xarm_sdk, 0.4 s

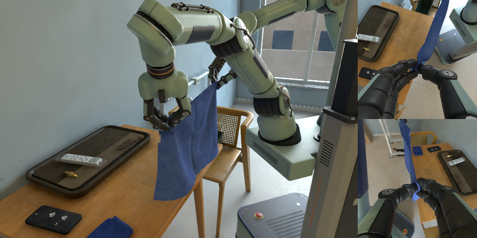R 114 436 1097, -36 61 -71, 86 50 0, 0, tips 0 -9 178, 15 8 179, -15 8 179. L -165 716 1097, 44 -16 -88, -34 -94 0, 0, tips 0 9 177, 15 -11 178, -15 -9 178. Camera -782 873 1384, 87 -26 -41, -30 -95 -4
right.set_servo_cartesian([114.4, 436.0, 1097.2, -179.9, -44.9, 120.2])
right.set_gripper_position(0)
right.move_thumb(0.0, -8.8, 177.8)
right.move_index(15.2, 8.3, 179.1)
right.move_middle(-15.2, 7.7, 178.9)
left.set_servo_cartesian([-165.3, 715.7, 1097.1, 179.7, -27.8, -19.9])
left.set_gripper_position(0)
left.move_thumb(0.0, 9.4, 177.2)
left.move_index(15.2, -10.5, 178.4)
left.move_middle(-15.2, -9.3, 178.4)

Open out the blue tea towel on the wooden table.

right.set_servo_cartesian([114.3, 435.9, 1097.3, -179.9, -44.9, 120.2])
right.move_thumb(0.0, 4.4, 172.0)
right.move_index(15.2, -3.0, 174.4)
right.move_middle(-15.2, -2.8, 174.3)
left.move_thumb(0.0, -0.4, 173.2)
left.move_index(15.2, -3.8, 175.5)
left.move_middle(-15.2, -1.3, 175.1)
